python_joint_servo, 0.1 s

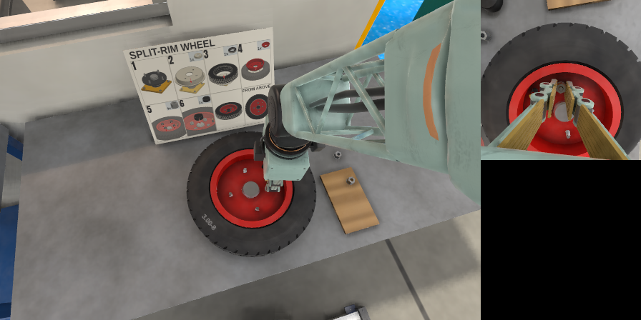R joints 24 27 119 0 34 98, 614 -253 893, 0 0 -100, -85 53 0, 18. Torso joints 6. Base. Camera 450 -39 1575, 35 -23 -91, -52 -85 1
arm.servo_j([0.411, 0.468, 2.073, 0.006, 0.599, 1.715])
arm.gripper.move(0.018)
torso.move(0.006)
base.move(0.000, 0.000, 0.000)

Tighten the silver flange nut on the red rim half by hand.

arm.servo_j([0.412, 0.467, 2.076, 0.005, 0.597, 2.064])
arm.gripper.move(0.010)
